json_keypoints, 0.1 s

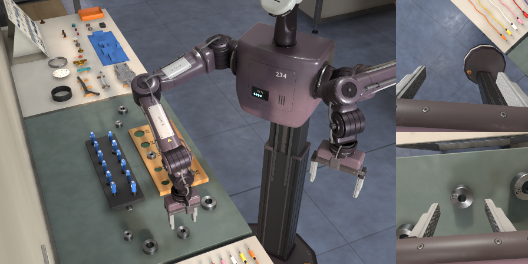R 490 -132 54, 0 0 -100, 82 -58 0, 69. L 428 323 400, 0 0 -100, 0 -100 0, 110. Base. Camera 1445 519 1350, -67 -41 -62, -51 86 -1
{"right": {"points": [489.4, -131.7, 173.7, 453.1, -105.7, 53.6, 526.1, -157.3, 53.7]}, "left": {"points": [428.4, 322.9, 520.1, 428.2, 258.0, 400.1, 428.2, 388.0, 400.1]}, "base": [0.0, 0.0, 0.000]}

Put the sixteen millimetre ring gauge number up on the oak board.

{"right": {"points": [489.7, -132.1, 161.0, 455.8, -108.0, 41.0, 524.0, -156.1, 41.1]}, "left": {"points": [428.5, 322.8, 520.0, 428.4, 258.0, 399.9, 428.4, 388.0, 400.1]}, "base": [0.1, 0.1, 0.000]}
